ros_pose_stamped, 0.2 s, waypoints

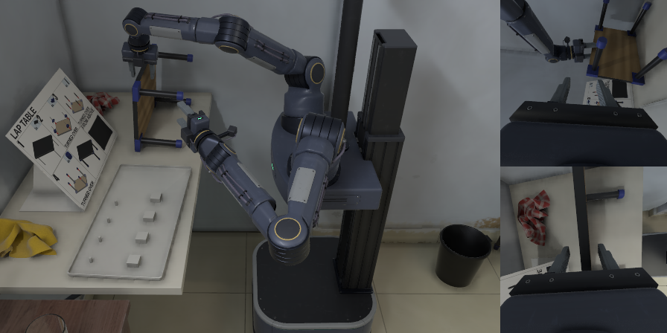R 619 -231 218, 10 -35 -93, -99 2 -11, 54. L 452 66 229, 55 -82 16, 11 -12 -99, 50. Base. Camera 265 1280 918, -1 -81 -59, -100 1 0
right_pose: {position: {x: 0.6194, y: -0.2309, z: 0.2179}, orientation: {x: 0.683, y: -0.707, z: 0.161, w: 0.086}}
right_gripper: {position: 0.0545}
left_pose: {position: {x: 0.4524, y: 0.0661, z: 0.2288}, orientation: {x: -0.178, y: 0.621, z: -0.727, w: 0.230}}
left_gripper: {position: 0.0503}
base: {forward: 0.0000, left: 0.0000, turn_left: 0.000}

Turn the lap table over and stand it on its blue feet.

right_pose: {position: {x: 0.6211, y: -0.2380, z: 0.1982}, orientation: {x: 0.683, y: -0.707, z: 0.161, w: 0.086}}
left_pose: {position: {x: 0.4523, y: 0.0661, z: 0.2288}, orientation: {x: -0.178, y: 0.622, z: -0.727, w: 0.230}}
